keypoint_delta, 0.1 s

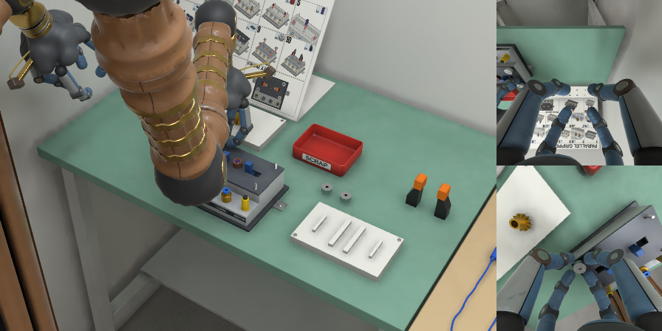R -56 1022 1259, 1 100 0, -47 0 -88, 30, tips 0 -25 179, 25 0 179, -1 25 179, -25 0 178. L -333 881 1280, 26 88 39, -94 33 -12, 50, tips 0 35 179, 35 0 179, 0 -35 179, -34 0 179. Base. Camera 1102, 0 66 75, 100 0 0

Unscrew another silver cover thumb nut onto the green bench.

R500501501519500489482500508i500500500m500501500r499500500 L500500500504498501496502500t500500499i500500500m500500500r500500500 B500500500
